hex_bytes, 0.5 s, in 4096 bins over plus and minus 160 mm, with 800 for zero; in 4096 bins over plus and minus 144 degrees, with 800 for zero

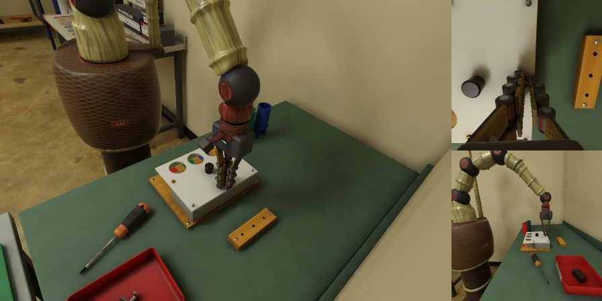R 45 496 458, 0 100 0, 70 0 -72, 6. Base. Camera 581, 6 64 76, 100 -9 0

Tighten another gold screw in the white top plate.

7EF7F98027FA800B93F3B800800800
